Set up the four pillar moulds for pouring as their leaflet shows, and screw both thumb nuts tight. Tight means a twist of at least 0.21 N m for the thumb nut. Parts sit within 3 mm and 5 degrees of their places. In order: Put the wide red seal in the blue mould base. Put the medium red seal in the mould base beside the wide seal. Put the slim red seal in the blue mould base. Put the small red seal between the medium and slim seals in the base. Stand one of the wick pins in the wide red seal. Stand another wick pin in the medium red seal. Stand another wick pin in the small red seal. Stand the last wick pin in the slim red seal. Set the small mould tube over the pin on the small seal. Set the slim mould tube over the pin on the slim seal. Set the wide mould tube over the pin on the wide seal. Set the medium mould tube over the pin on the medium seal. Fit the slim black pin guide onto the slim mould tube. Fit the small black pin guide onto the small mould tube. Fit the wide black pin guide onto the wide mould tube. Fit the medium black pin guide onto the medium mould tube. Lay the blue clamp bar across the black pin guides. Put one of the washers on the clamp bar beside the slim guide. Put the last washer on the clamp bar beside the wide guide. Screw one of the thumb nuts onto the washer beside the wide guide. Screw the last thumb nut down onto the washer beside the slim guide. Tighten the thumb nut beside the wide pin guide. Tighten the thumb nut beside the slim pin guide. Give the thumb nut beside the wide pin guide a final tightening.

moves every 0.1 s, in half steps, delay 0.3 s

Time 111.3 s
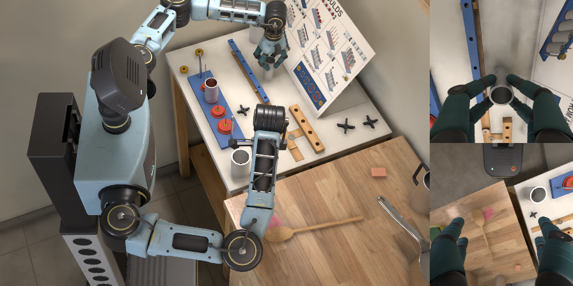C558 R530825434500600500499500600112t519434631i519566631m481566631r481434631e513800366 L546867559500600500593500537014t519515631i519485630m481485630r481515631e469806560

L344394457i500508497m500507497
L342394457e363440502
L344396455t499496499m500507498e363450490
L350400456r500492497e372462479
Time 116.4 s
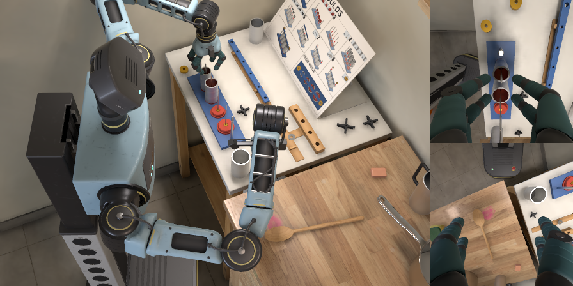C558 R530825434500600500499500600112t519434631i519566631m481566631r481434631e513800366 L494849541501600501593499537033t518524631i519475631m481476631r481524631e420786560

L556500311
L557500308
L559500306
L559502306
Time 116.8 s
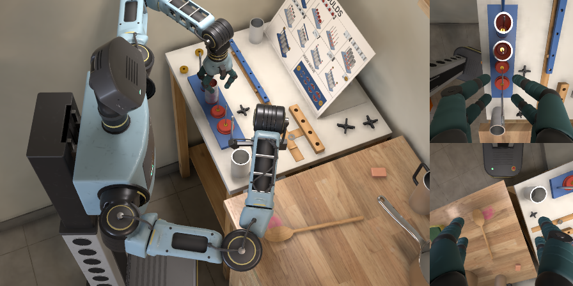C558 R530825434500600500499500600112t519434631i519566631m481566631r481434631e513799366 L503845516500600501593499536033t518524631i519475631m481476631r481524631e445794565

L556512313e675542365
L545542346
L530570388
L514582433
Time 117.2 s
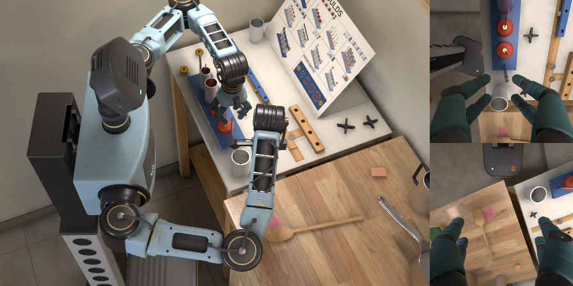C558 R530825434500600500499500600112t519434631i519566631m481566631r481434631e513799366 L512846487500600501593500536033t518524631i519475631m481476631r481524631e481805554

L505576466
L501554486
hold
hold
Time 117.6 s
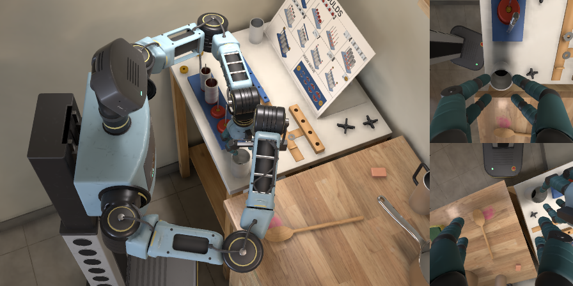C558 R530825434500600500499500600112t519434631i519566631m481566631r481434631e513799366 L519854467499600501593500536033t518524631i519475631m481476631r481524631e497811538

hold
hold
hold
hold
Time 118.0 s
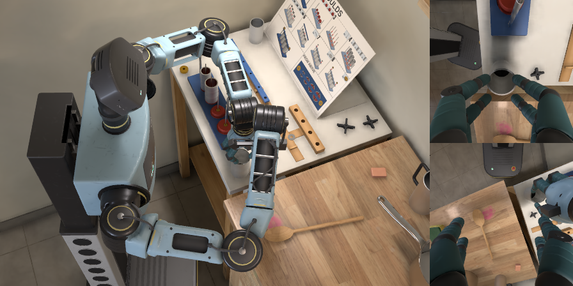C558 R530825434500600500499500600112t519434631i519566631m481566631r481434631e513799366 L519860466500600501593500536033t518524631i519475631m481476631r481524631e497814537

hold
L498500500
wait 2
L498506502t500512500i500488500m500488500r500512500
L497512504t500513500m500487500r500513500
L497520504i500489500m500489500r500511500
L497522504
L498526502
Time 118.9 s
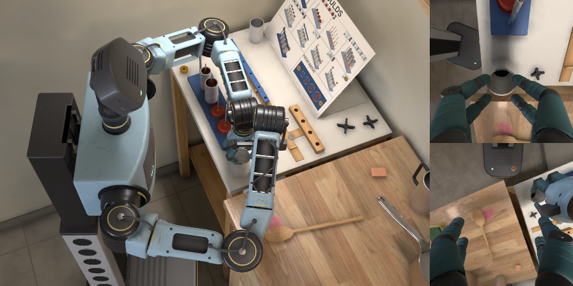C558 R530825434500600500499500600112t519434631i519566631m481566631r481434631e513800366 L519861466500600500593499536036t518526631i519474631m481474631r481526631e497814538

L498528502
L498530500
L498528500
L496520499
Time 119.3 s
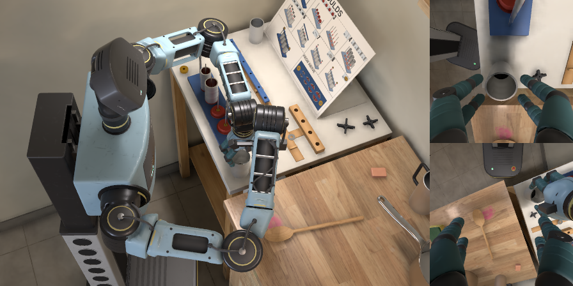C558 R530825434500600500499500600112t519434631i519566631m481566631r481434631e513800366 L519864466500600500593500536057t518537631i519464631m481464631r481536631e496815538

hold
hold
hold
L498500498
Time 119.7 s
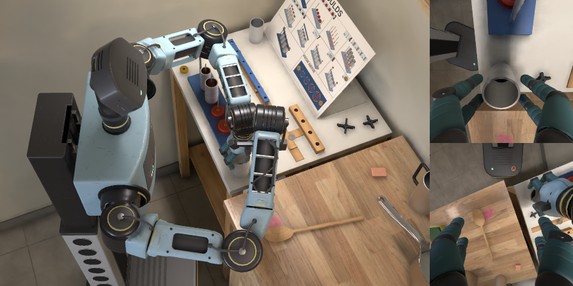C558 R530825434500600500499500600112t519434631i519566631m481566631r481434631e513800366 L519869466500600500593500536057t518537631i519463631m481464631r481536631e495817538

hold
Lt500495500i500505500m500505500r500495500
hold
Lt500495500i500505500m500505500r500495500
Lt500495500i500505500m500505500r500495500
Lt500498500
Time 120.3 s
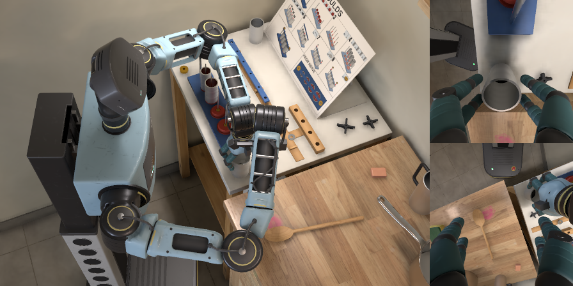C558 R530825434500600500499500600112t519434631i519566631m481566631r481434631e513800366 L519869466500600500593499536056t518536631i519464631m481464631r481536631e495817538

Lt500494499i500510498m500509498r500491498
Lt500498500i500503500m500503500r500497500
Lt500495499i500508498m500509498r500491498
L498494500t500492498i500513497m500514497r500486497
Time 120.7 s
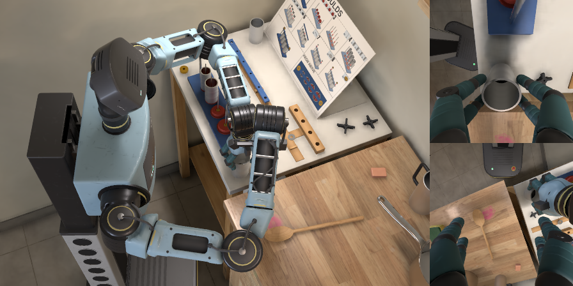C558 R530825434500600500499500600112t519434631i519566631m481566631r481434631e513800366 L519869466500600500593499536045t518530631i519470631m481469631r481531631e495817538

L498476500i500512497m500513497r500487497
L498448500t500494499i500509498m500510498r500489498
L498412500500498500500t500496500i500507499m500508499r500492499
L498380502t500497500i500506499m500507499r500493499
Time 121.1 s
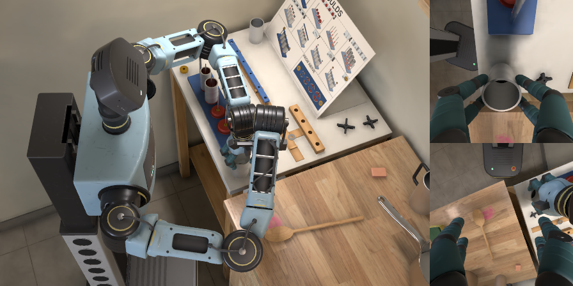C558 R530825434500600500499500600112t519434631i519566631m481566631r481434631e513800366 L519869466500600500593500536040t518528630i519472631m481472631r481529631e495817538

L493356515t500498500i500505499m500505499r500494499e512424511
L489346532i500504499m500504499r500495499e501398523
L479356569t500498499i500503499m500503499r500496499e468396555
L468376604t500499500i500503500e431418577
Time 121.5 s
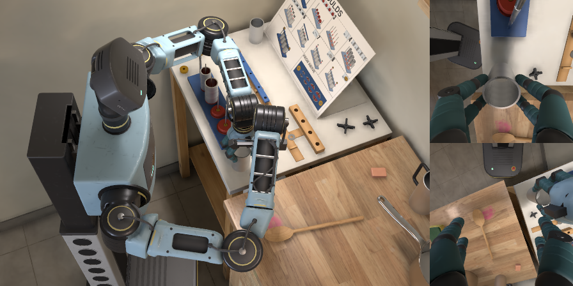C558 R530825434500600500499500600112t519434631i519566631m481566631r481434631e513800366 L519856467501600500593499537041t519529631i519472631m481472631r481529631e496813538

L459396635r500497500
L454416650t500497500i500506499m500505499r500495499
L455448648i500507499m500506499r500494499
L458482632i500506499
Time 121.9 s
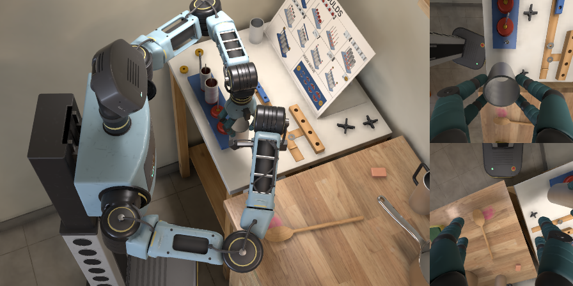C558 R530825434500600500499500600112t519434631i519566631m481566631r481434631e513800366 L516835477501600500593499537042t519529631i519471631m481471631r481529631e493799545

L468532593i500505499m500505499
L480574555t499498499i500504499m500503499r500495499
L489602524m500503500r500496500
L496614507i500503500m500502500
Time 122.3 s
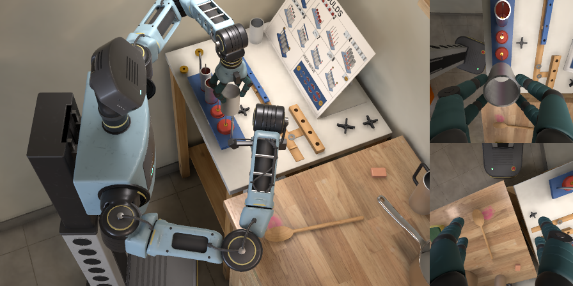C558 R530825434500600500499500600112t519434631i519566631m481566631r481434631e513800366 L510827499501600499593499537041t519529631i519472631m481472631r481529631e472795559

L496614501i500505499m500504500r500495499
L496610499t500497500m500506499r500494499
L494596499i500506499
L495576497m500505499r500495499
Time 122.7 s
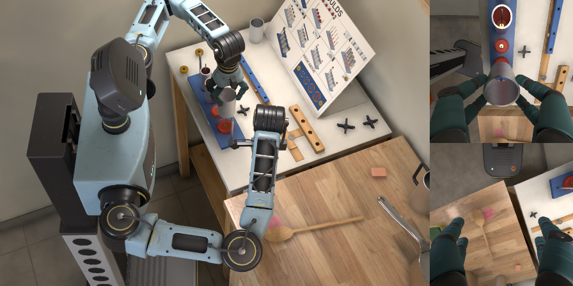C558 R530825434500600500499500600112t519434631i519566631m481566631r481434631e513800366 L509842504500600500593500537042t518529630i519471631m481471631r481529631e462797563

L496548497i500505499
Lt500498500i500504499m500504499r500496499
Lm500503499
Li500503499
